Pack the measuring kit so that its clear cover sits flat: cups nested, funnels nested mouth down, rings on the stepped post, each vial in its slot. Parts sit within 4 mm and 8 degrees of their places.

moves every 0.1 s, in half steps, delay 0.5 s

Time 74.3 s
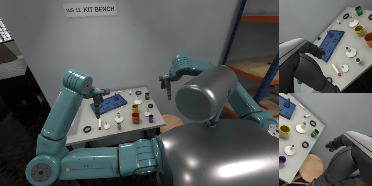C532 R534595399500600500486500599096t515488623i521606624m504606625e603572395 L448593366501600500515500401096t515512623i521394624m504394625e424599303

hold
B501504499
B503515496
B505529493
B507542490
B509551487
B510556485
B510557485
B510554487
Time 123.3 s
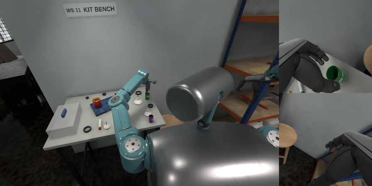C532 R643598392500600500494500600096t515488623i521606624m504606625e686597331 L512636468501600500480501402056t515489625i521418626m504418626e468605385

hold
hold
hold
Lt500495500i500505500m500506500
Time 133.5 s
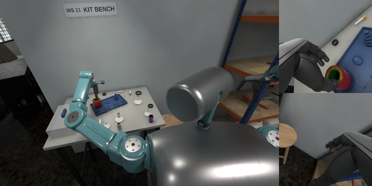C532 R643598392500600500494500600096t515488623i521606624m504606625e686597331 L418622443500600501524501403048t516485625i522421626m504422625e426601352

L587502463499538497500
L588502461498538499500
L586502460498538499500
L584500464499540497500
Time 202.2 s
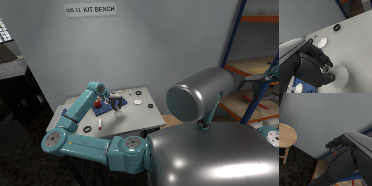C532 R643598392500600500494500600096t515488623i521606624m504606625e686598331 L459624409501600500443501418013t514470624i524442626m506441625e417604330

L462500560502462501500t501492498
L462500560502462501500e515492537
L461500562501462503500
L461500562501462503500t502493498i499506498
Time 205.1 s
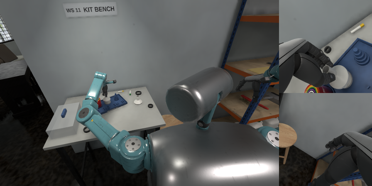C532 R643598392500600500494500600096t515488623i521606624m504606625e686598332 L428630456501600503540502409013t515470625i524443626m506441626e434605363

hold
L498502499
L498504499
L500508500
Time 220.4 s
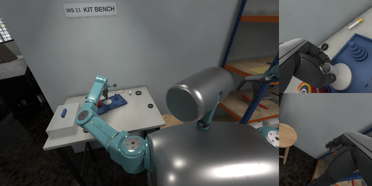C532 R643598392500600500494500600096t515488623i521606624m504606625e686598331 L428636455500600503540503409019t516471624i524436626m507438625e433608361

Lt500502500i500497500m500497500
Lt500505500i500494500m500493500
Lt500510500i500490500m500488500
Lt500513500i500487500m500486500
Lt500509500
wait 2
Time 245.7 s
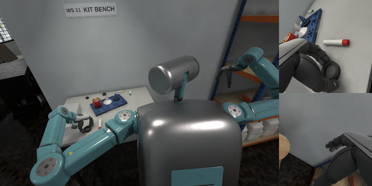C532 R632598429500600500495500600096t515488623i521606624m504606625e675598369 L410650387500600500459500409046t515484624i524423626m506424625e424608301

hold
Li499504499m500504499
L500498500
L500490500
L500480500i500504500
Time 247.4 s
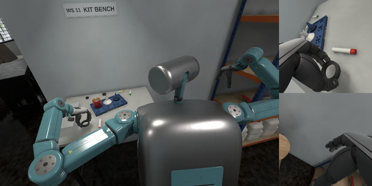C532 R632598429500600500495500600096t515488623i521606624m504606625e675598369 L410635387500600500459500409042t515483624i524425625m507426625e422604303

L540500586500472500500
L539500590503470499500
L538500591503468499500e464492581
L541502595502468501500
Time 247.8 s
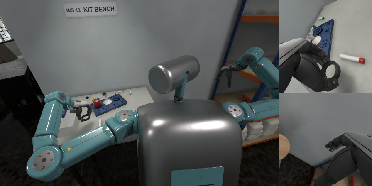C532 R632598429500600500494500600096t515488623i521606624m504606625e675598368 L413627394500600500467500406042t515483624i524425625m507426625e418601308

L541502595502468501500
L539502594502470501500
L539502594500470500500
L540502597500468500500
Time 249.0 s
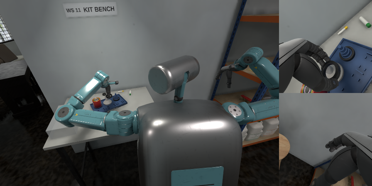C532 R632598429500600500495500600096t515488623i521606624m504606625e675598369 L439627453501600500533499406042t515483624i524425625m507426625e409606376

L502532505502498501500
L500526500
L501520498
L498516499
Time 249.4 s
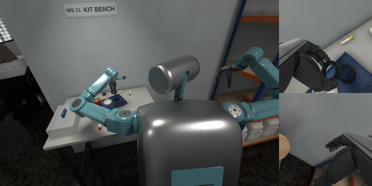C532 R632598429500600500495500600096t515488623i521606624m504606625e675598369 L444629466501600500547499412042t515483624i524425625m507426625e415608389

L498510499
L500504500
hold
hold
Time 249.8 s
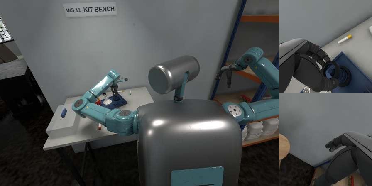C532 R632598429500600500495500600096t515488623i521606624m504606625e675598369 L444635467501600500548500413042t515483624i524425625m507426625e415611388

L502502501
L504502500
L504506500499500497500
L503508499
L500510500500500500500
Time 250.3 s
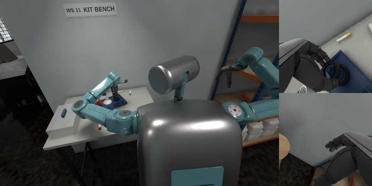C532 R632598429500600500495500600096t515488623i521606624m504606625e675598369 L444637467500600500548500412042t515483624i524425625m507426625e415611388

L500510500
L500510500
L500508500
hold
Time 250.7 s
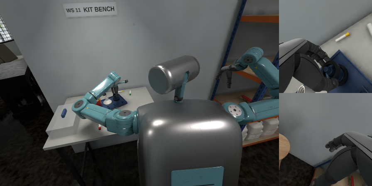C532 R632598429500600500495500600096t515488623i521606624m504606625e675598369 L445638467502600500548499412042t515483624i524425625m507426625e415612388

hold
hold
L498502499
L497504501
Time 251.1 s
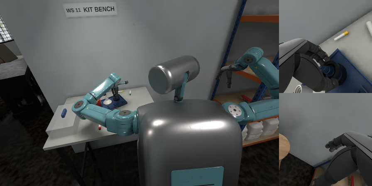C532 R632598429500600500495500600096t515488623i521606624m504606625e675598369 L445640467501600500548500412042t515483624i524425625m507426625e415612388

L497506501
L500506500
L500508500
L498508499
L498508499
L501508498
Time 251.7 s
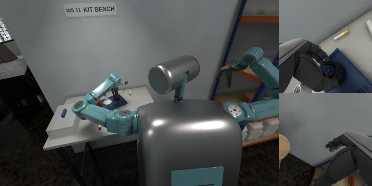C532 R632598429500600500495500600096t515488623i521606624m504606625e675598369 L445641467501600500548500412042t515483624i524425625m507426625e415613387

L501508498
L500506500
hold
hold
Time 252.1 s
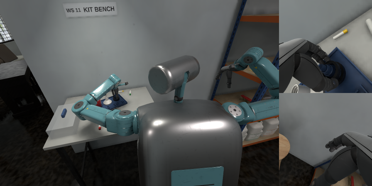C532 R632598429500600500495500600096t515488623i521606624m504606625e675598369 L445643467501600500548500412042t515483624i524425625m507426625e414613387

hold
Lt500496500i500502500m500502500
Lt499500500i500501500m500501500
Lt500501500i500499500m500499500
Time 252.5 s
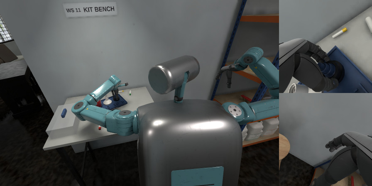C532 R632598429500600500495500600096t515488623i521606624m504606625e675598369 L445644467501600500548500412042t515483624i524425625m507426625e414614387

Lt500501500i500498500m500498500
Lt500502500i500497500m500497500
Lt500503500i500497500m500497500
Lt500505500i500494500m500494500
hold
Lt500502500m500496500
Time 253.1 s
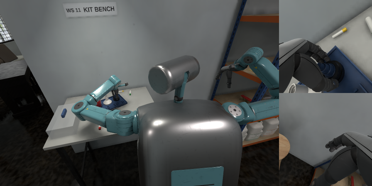C532 R632598429500600500495500600096t515488623i521606624m504606625e675598369 L445644467501600500548500412046t515485624i524424626m507424625e414614387

hold
hold
hold
L500490500
L500478500
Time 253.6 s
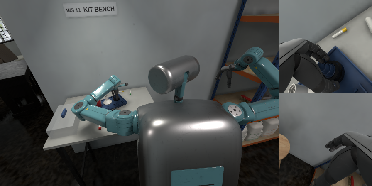C532 R632598429500600500495500600096t515488623i521606624m504606625e675598369 L445644467501600500548500412056t515489624i524418626m507418625e414614387

L500462500
L502450501e502478510
L505440498
L513440495499504502500
L535458489499518502500
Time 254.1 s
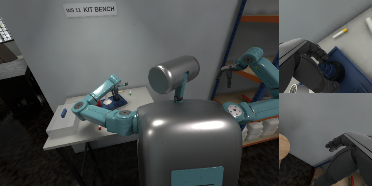C532 R632598429500600500495500600096t515488623i521606624m504606625e675598369 L445642467501600500548500412057t515489624i524417626m507417625e414613387

L558480481500530500500
L573498476500536500500
L578506474500536500500
L578510474500538500500
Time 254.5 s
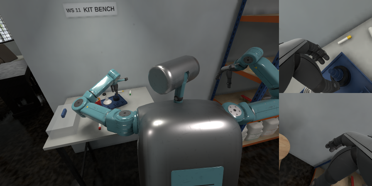C532 R632598429500600500495500600096t515488623i521606624m504606625e675598369 L446630466501600500547500412057t515489624i524417626m507417625e415608390

L576510473500538500500e505502509
L575508475501538498500
L576508473499538497500
L574508472498538499500
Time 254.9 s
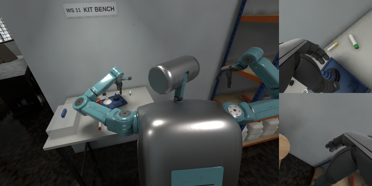C532 R632598429500600500495500600096t515488623i521606624m504606625e675598369 L460628461500600500525500403057t515489624i524417626m507417625e416609391

L574508472498538499500
L575508475500536500500
L575510475500536500500
L576508473498538499500
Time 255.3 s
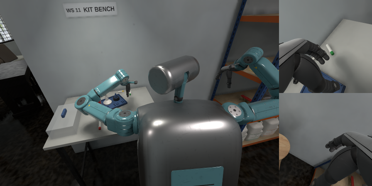C532 R632598429500600500495500600096t515488623i521606624m504606625e675598369 L477630456500600501497501400057t515489624i524417626m507417625e418610394

L578506474499538497500e527502529
L577506476501538498500
L575508477500536500500
L564520481500530500500
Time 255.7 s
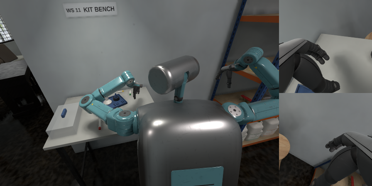C532 R632598429500600500495500600096t515488623i521606624m504606625e675598369 L493632450500600500470500405057t515489624i524417626m507417625e423611400

L549530486500524500500
L531538489499516497500
L515542495
L503536499500502500500
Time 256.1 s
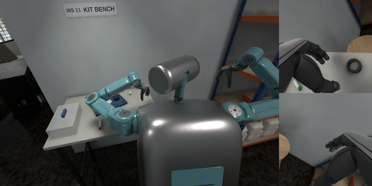C532 R632598429500600500495500600096t515488623i521606624m504606625e675598369 L509633444500600500444500417057t515489624i524417626m507417625e430612407

L498526499
L498514499
L500504500
hold
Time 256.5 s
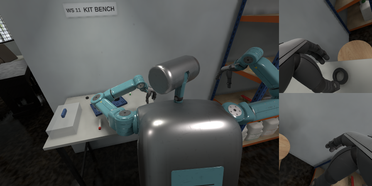C532 R632598429500600500495500600096t515488623i521606624m504606625e675598369 L517641442501600499435500424057t515489624i524417626m507417625e433617409

hold
L498504499t500499500i500501500m500501500
L498510499
L498514499
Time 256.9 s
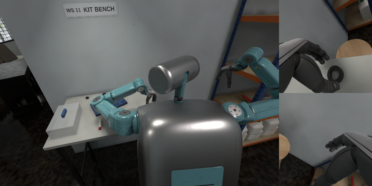C532 R632598429500600500495500600096t515488623i521606624m504606625e675598369 L517645442500600500434500425057t515489624i524417626m507417625e433619408

L499514497
L499512497
L500512500
L500512500
L498510499
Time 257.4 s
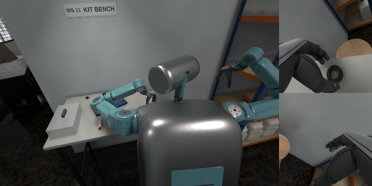C532 R632598429500600500495500600096t515488623i521606624m504606625e675598369 L516646442500600500434500425055t515488624i524418626m507418625e432620407

hold
hold
Lt500497500i500503500m500503500
Lt500495500i500505500m500505500
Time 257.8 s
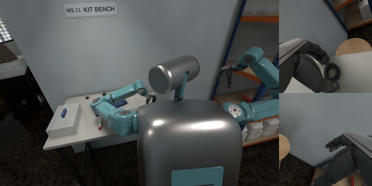C532 R632598429500600500495500600096t515488623i521606624m504606625e675598369 L516649442500600500434500425055t515488624i524418626m507418625e432622406

Li500505500m500505500
Lt500496500i500505500m500505500
Lt500496500i500505500m500505500
Lt500496500i500506500m500505500
Lt500496500i500506500m500505500
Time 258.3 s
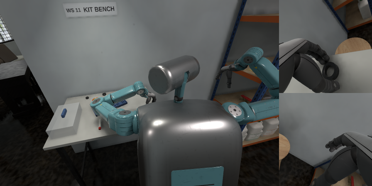C532 R632598429500600500495500600096t515488623i521606624m504606625e675598369 L516649442500600500434500425052t515487624i524420626m507420625e432622406

Lt500496500i500506500m500505500
Lt500501500i500501500m500505500
Lt500497499i499502499m500501499
Lt501492499i499503499m500501499
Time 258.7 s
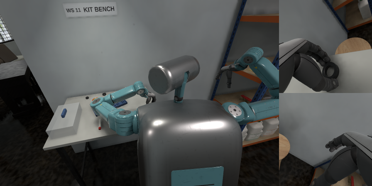C532 R632598429500600500495500600096t515488623i521606624m504606625e675598369 L516649442500600500434500425040t515482624i524426626m507426625e432622406

hold
Lt500493499
L500498500
L500490500
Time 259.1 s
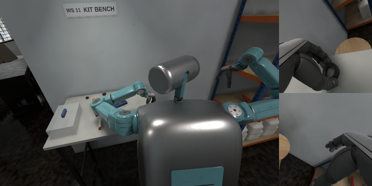C532 R632598429500600500495500600096t515488623i521606624m504606625e675598369 L516649442500600500434500425037t515482625i524430626m507431625e432622406

L501480498m500502499
L501470498t501494499
L500464500i500504499m500503499
L499462502
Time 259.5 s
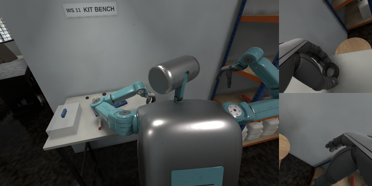C532 R632598429500600500495500600096t515488623i521606624m504606625e675598369 L516649442500600500434500425035t515480624i524430625m507429625e432622406

L499464502
L500462500t501493499
L498458499500498500500e501470507
L490454502500494500500
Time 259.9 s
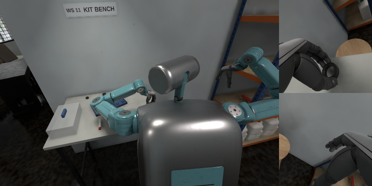C532 R632598429500600500495500600096t515488623i521606624m504606625e675598369 L516643441500600500434500425035t515480624i524430625m507429625e432619408

L477456508500488500500
L456466517500480500500
L439480522500470500500t500492499
L428492527500464500500
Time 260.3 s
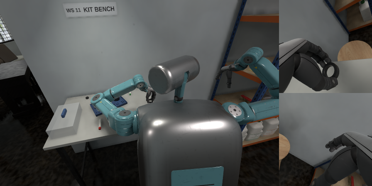C532 R632598429500600500495500600096t515488623i521606624m504606625e675598369 L516635442500600500435500424035t515480624i525430625m507430625e433614409

L425496529500464500500
L425498529499462502500
L424500527499462502500
L422502526500462500500
